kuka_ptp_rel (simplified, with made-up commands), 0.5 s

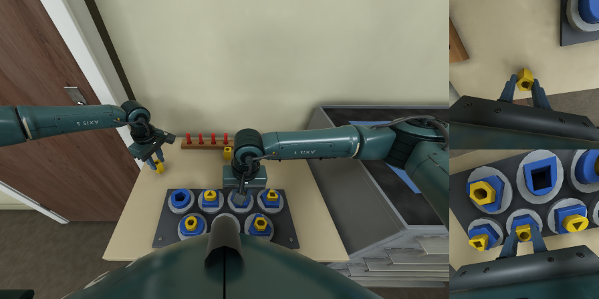R joints 78 26 -97 112 -103 83 -93, 363 -51 52, -1 0 -100, 0 100 0, 26. L joints 91 44 -110 90 -90 70 -68, 499 244 45, 0 0 -100, -91 40 0, 31. Torso joints 385. Base. Head 0 46. Camera 110 0 514, 70 0 -72, 0 -100 0

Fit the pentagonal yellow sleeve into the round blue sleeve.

R: PTP_REL {A1 0.04, A2 0.17, A3 0.07, A4 0.26, A5 0.01, A6 -0.04, A7 0.06}
R: GRIP(38.1)
L: PTP_REL {A1 0.07, A2 0.04, A3 0.02, A4 0.11, A5 0.00, A6 0.07, A7 0.05}
L: GRIP(0.0)
